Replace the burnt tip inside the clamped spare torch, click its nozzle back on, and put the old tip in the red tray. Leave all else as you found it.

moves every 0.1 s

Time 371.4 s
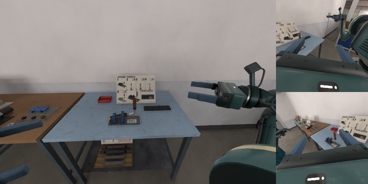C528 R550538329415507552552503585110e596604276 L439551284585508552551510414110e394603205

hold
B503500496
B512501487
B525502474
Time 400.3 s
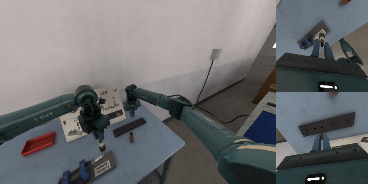C528 R489619378500600500415500448008e546561329 L457592316500600500590500456017e398549270

L500500500501558499500
L500500500501557500500
L500500500502557500500
L500500500502558500500
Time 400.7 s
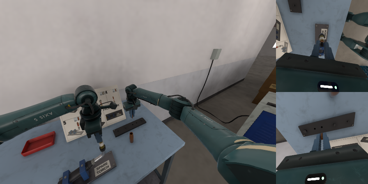C528 R489619378500600500415500448008e546561329 L457592316500600500528500404017e398549270

L500500500501558500500
L500500500501558500500
L500500500501557500500
L500500500501557500500
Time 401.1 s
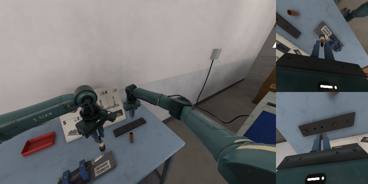C528 R489619378500600500415500448008e546561329 L457592316500600500456500410017e398549270

L500500500501558500500
L500500500501558500500
L499500500501557500500
L500500500501557500500
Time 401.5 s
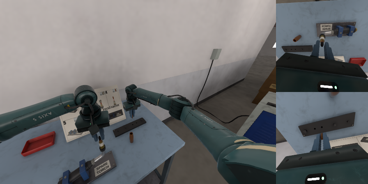C528 R489619378500600500415500448008e546561329 L457592316500600500402500482017e398548270

L500500500501558500500
L500500500501555500490
L500500500501539500500
L500500500500516500500
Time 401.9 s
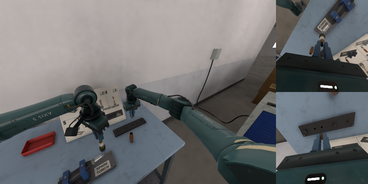C528 R489619378500600500415500448008e546561329 L457592316501600500415500552010e398548270

L500500500499484500500
L500500500499458500500
L500500500499445500500
L500500499499442500500
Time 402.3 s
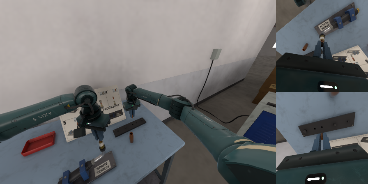C528 R489619378500600500415500448008e546561329 L457592316500600500400500509009e398548270

L500500499498442500500
L500500500498442500500
L500500500498442500500
L500500500499443500500
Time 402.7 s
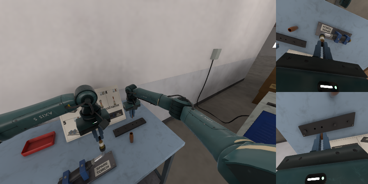C528 R489619378500600500415500448008e546561329 L457592316500600500427500432009e398548270

L500500500499443500500
L500500500499442500500
L500500500499442500500
L500500500499442500500
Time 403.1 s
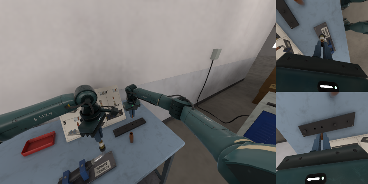C528 R489619378500600500415500448008e546561329 L457592316500600500491500400009e398549270

L500500500499442500500
L500500500499442500500
L500500500499443500500
L500500500499443500500
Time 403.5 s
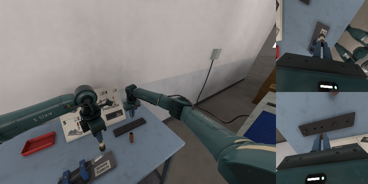C528 R489619378500600500415500448008e546561329 L457592316500600500575500434009e398549270

L500501500499442500500
L500501500498442500500
L500501500498442499500
L500501500499442499500
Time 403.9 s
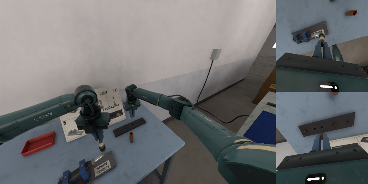C528 R489619378500600500415500448008e546561329 L457592316500600500600500501009e398550270

L500501500499442500500
L500501500498443500500
L500501500498443500500
L500501500499442500500
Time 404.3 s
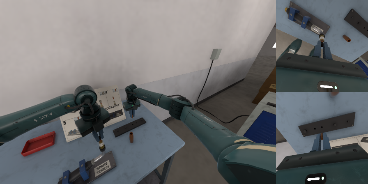C528 R489619378500600500415500448008e546561329 L457592316500600500559500581009e398550270

L499501500499442500500
L499500500499445500500
L499499500499458500500
L499497500499473500500
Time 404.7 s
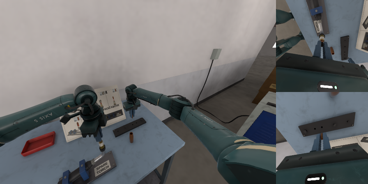C528 R489619378500600500415500448008e546561329 L457592316500600500487500599009e398551270

L499497500499487500500
L499496500500495500500
hold
hold
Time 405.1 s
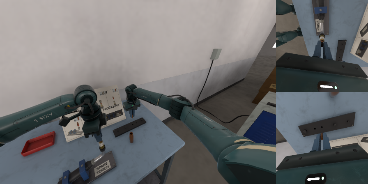C528 R489619378500600500415500448008e546561329 L457592316500600500475500597009e398551270

L499499500500505500508
L499501500500512500500
L500501500501529500500
L501501500501547500500
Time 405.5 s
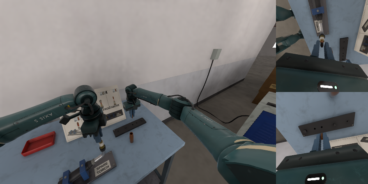C528 R489619378500600500415500448008e547561329 L457592316500600500495500600017e398551270

L500500500501556500500
L500500500501558500500
L500500500501558500500
L500500500501558500500
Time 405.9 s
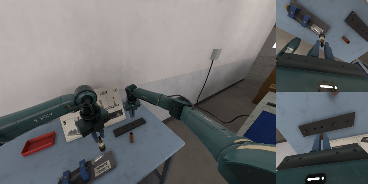C528 R489619378500600500415500448008e547561329 L457592316500600500570500572017e398550270

L500500500501557500500
L500500500501557500500
L500500500501558499500
L500500500501558499500
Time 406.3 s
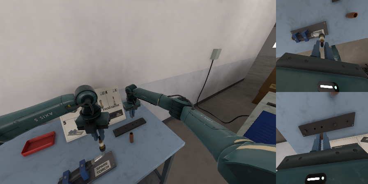C528 R489619378500600500415500448008e546561329 L457592316500600500600500496017e398550270

L500500500502558500500
L500500500502557500500
L500500500501557500500
L500500500501558500500
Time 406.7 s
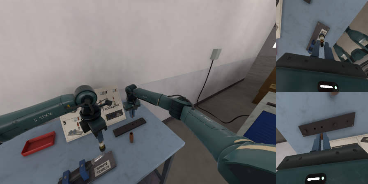C528 R489619378500600500415500448008e546561329 L457592316500600500565500424017e398549270

L500500500501558500500
L500499500501558499500
L500499500501557499500
L500500500501557500500
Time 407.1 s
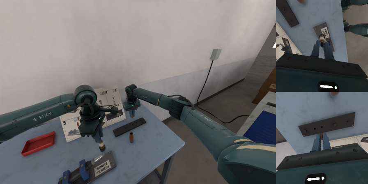C528 R489619378500600500415500448008e546561329 L457592316501600500486500401017e398549270

L500500500502558500500
L500500500501558500500
L500500500501558500500
L500500500501557500500
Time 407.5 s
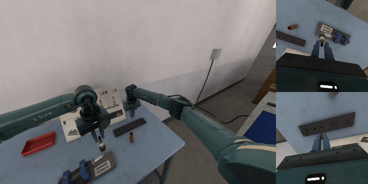C528 R489619378500600500415500448008e546561329 L457592316500600500424500435017e398548270

L500500500501557500500
L500500500501558500500
L500500500501558500500
L500500500501555500490
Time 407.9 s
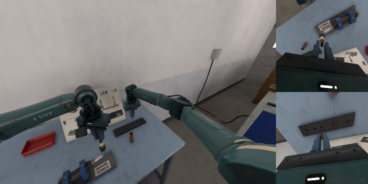C528 R489619378500600500415500448008e546561329 L457592316500600500401500513017e398548270

L500500500501538500500
hold
L500500500500484500500
L500500500499458500500
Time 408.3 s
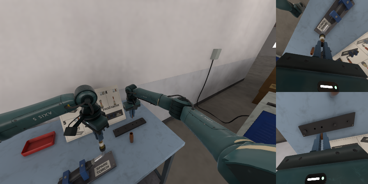C528 R489619378500600500415500448008e546561329 L457592316500600500411500546009e398548270

L500501500499445500497
L500501500499443500500
L500501500499442500500
L500501500498442499500
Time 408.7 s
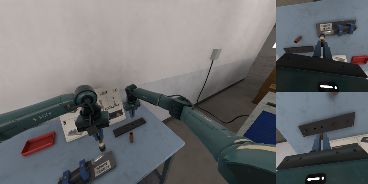C528 R489619378500600500415500448008e546561329 L457592316500600501405500468009e398548270

L500501500498442499500
L500501500498442500500
L500501500499443500500
L500501500499442500500
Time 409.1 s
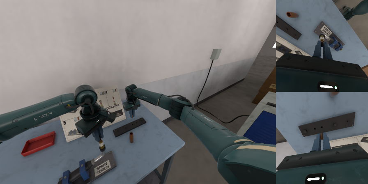C528 R489619378500600500415500448008e546561329 L457592316500600500461500408009e398549270

L500501500499442500500
L500501500499442500500
L500501500499443500500
L500501500499442499500
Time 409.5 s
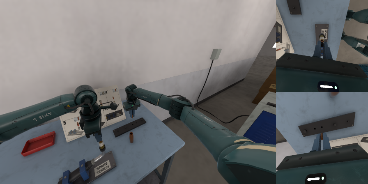C528 R489619378500600500415500448008e546561329 L457592316500600500542500409009e398549270

L500501500498442499500
L500501500498442500500
L500501500498443500500
L500501500499443500500
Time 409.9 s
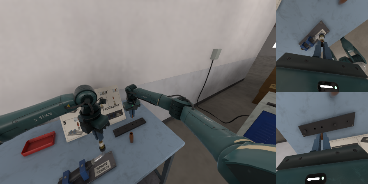C528 R489619378500600500415500448008e546561329 L457592316500600500595500470009e398550270

L500501500499442500500
L500501500498442500500
L500501500498442500500
L500501500498442500500
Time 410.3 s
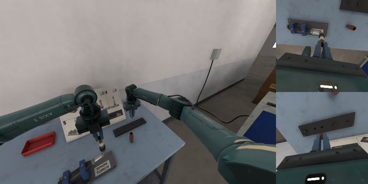C528 R489619378500600500415500448008e546561329 L457592316500600500586500551009e398550270

L500501500499443500500
L500501500499443500500
L500501500499442499500
L500501500498444499500
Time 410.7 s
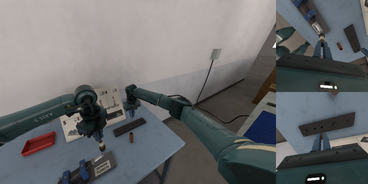C528 R489619378500600500415500448008e546561329 L457592316500600501520499598009e398551270

L500499500499458500500
L500497500499473500500
L499497500499487500500
hold
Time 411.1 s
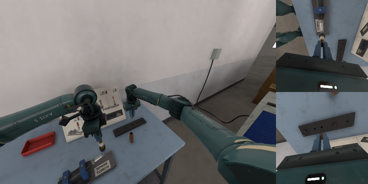C528 R489619378500600500415500448008e546561329 L457592316501600500476500597009e399551270

hold
hold
L500499500500504500508
L500501500501511500500
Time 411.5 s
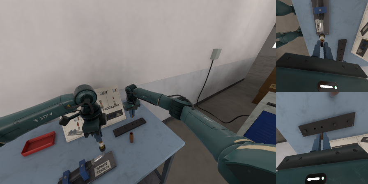C528 R489619378500600500415500448008e546561329 L457592316501600500479500598016e399551270

L500502500501529500500
L500502500501547500500
L500500500501556500500
L500500500501557500500
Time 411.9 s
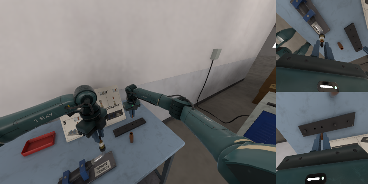C528 R489619378500600500415500448008e546561329 L457592316501600500544500590017e398551270

L500500500501557500500
L500500500501557500500
L500500500502558500500
L500500500502558500500
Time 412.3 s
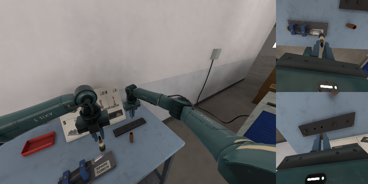C528 R489619378500600500415500448008e546561329 L457592316500600500592500538017e398550270

L500500500501557500500
L500500500501557500500
L500500500501557500500
L500500499501558500500
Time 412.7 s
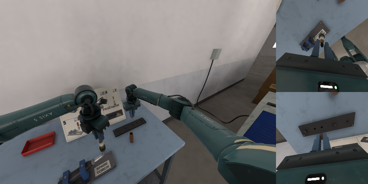C528 R489619378500600500415500448008e546561329 L457592316500600500586500448017e398550270

L500500500501558500500
L500500500501558499500
L500500500501557499500
L500500500502557500500
